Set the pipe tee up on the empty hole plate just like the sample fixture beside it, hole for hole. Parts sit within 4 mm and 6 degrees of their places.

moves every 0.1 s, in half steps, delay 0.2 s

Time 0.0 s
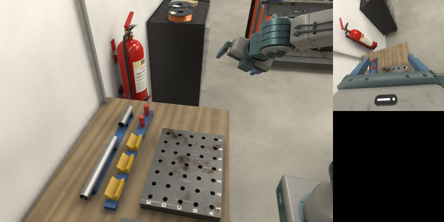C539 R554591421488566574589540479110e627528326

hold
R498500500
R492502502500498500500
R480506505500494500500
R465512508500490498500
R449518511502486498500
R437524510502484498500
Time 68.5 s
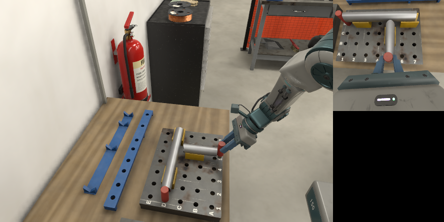C539 R546663397442581505509500600024e574547340

R496498500
hold
hold
hold
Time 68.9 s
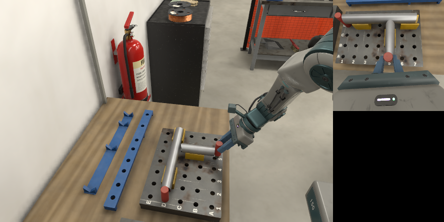C539 R544663398442581505509500600024e573548340

hold
R496500502
R492502504
R490502505
R492502506500498500500
R498502502
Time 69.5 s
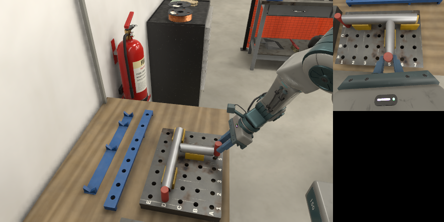C539 R543664398442581505509500600024e573548340

R502504500
R502508500
R502510500
R500510500
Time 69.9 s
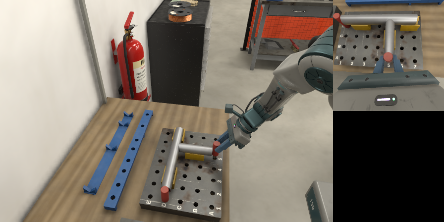C539 R542664399442581504508500600024e572549341

R500510498e486512499
R500510500e486512501
R500510500
R502510500
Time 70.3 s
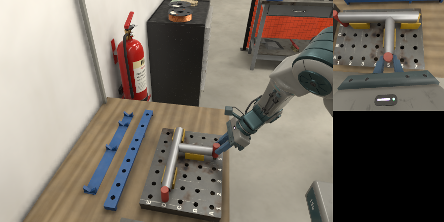C539 R542667398442581504508500600024e569551341

R502510500
R500510500
R500508500
hold
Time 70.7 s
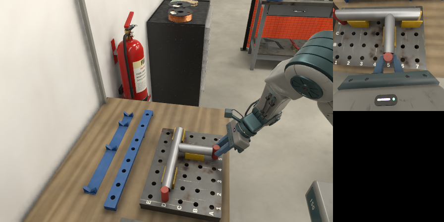C539 R542669398442581504508500600024e567553342

hold
R500500500500500500518
R500498500
hold
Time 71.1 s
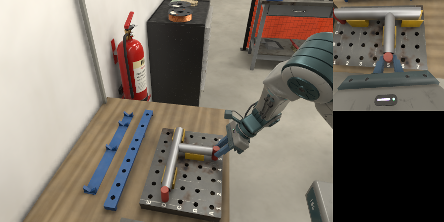C539 R542670398441581504507500600024e567554343

hold
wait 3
R500502502
hold
hold
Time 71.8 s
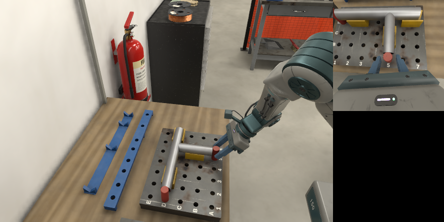C539 R542670398441581504507500600042e567554343

hold
R502488498
R508476498500500500503
R516454499
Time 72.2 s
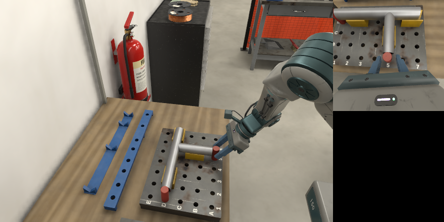C539 R542670399441581504507500600042e567554343

R520434499500500500508
R522418499
R520412497500500500505e582442465
R516424499
